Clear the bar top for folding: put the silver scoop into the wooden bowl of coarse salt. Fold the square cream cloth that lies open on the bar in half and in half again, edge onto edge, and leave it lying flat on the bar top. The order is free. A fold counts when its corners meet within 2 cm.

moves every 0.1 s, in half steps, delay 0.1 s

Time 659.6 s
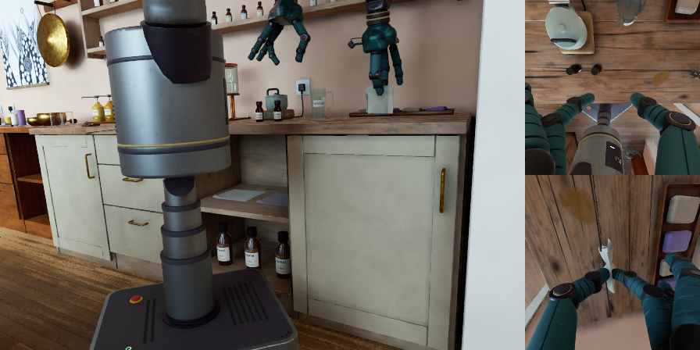C512 R619499620514597520556476580000t500480731i537624732m500508734r463625732e545352534 L530463668500600500586500449080t500555732i537336706m500447735r463336707e463301617

R500496498502500500500
hold
hold
hold
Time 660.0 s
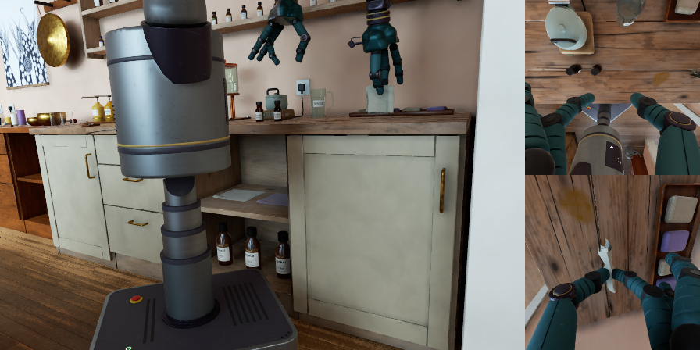C512 R620499620514597520556475579000t500480731i537624732m500508734r463625732e545352534 L530463668500600500586500449080t500555732i537336706m500447735r463336707e463301617

hold
hold
hold
hold
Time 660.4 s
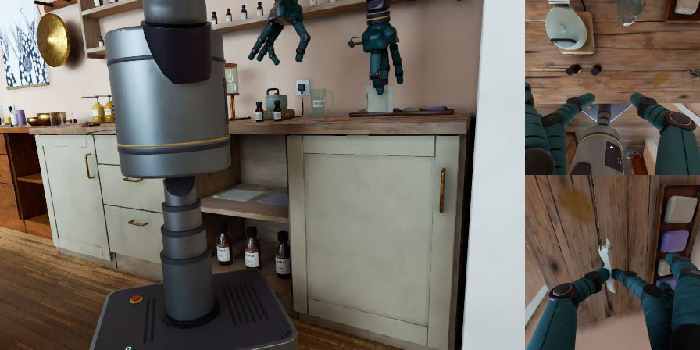C512 R620499620514597521556475579000t500480731i537624732m500508734r463625732e545352533 L530463668500600500586500449080t500555732i537336706m500447735r463336707e463301617

hold
hold
hold
hold
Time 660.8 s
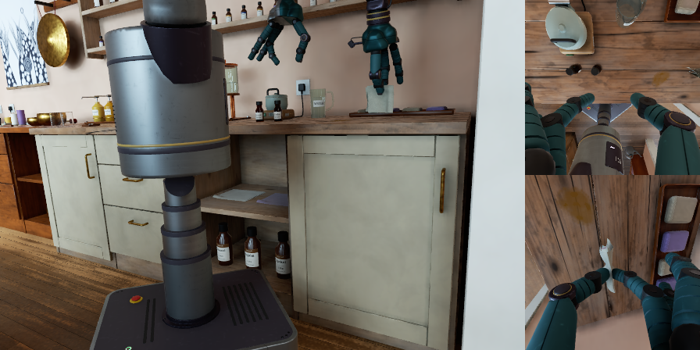C512 R620499620514597521556475579000t500480731i537624732m500508734r463625732e545352533 L530463668500600500586500449080t500555732i537336706m500447735r463336707e463301617

hold
hold
hold
hold
